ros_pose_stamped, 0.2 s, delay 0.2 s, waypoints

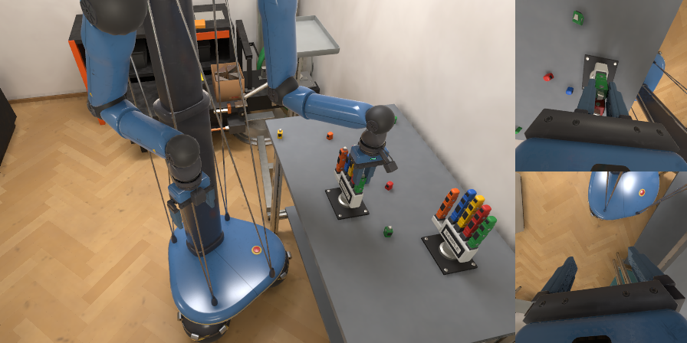R 209 -206 989, 0 0 -100, 0 100 0, 94. L 432 246 967, 0 0 -100, -52 -86 0, 23. Base. Camera 762 -500 1770, -50 48 -72, 68 73 1
right_pose: {position: {x: 0.2092, y: -0.2058, z: 0.9892}, orientation: {x: 0.000, y: 1.000, z: 0.000, w: 0.000}}
right_gripper: {position: 0.0940}
left_pose: {position: {x: 0.4316, y: 0.2459, z: 0.9665}, orientation: {x: -0.963, y: 0.268, z: 0.000, w: 0.002}}
left_gripper: {position: 0.0229}
base: {forward: 0.0000, left: 0.0000, turn_left: 0.000}

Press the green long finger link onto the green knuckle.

right_pose: {position: {x: 0.2100, y: -0.2053, z: 0.9890}, orientation: {x: 0.000, y: 1.000, z: 0.000, w: 0.000}}
left_pose: {position: {x: 0.4310, y: 0.2455, z: 0.9558}, orientation: {x: -0.963, y: 0.270, z: 0.000, w: 0.002}}
left_gripper: {position: 0.0000}
base: {forward: 0.0001, left: 0.0000, turn_left: 0.000}
